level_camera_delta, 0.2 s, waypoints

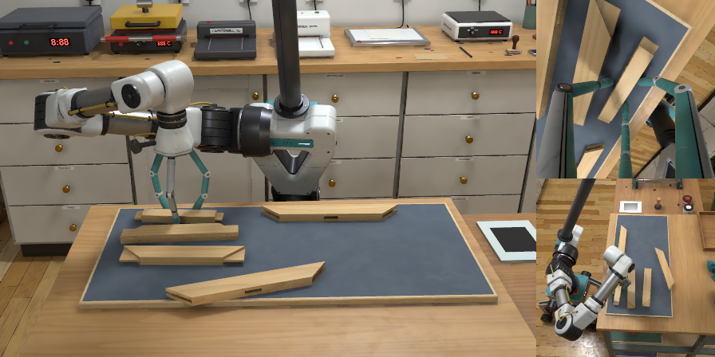R -200 660 1192, 0 100 1, 7 -1 100, 55, tips 0 -34 200, 29 17 199, -30 17 199. Camera 692, -1 44 90, 100 1 0

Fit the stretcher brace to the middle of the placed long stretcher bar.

R500504500500499500499t500500500i500500500m500501500
